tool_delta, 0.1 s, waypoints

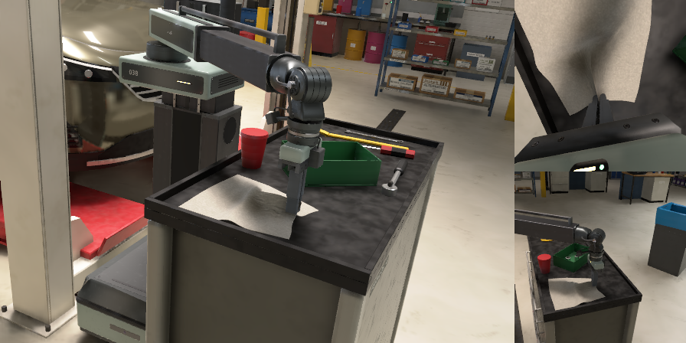R 118 438 938, 0 100 0, 46 0 89, 3. Camera 1414, 3 36 93, 100 -9 0

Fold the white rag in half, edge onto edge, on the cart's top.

R500500467500499500501
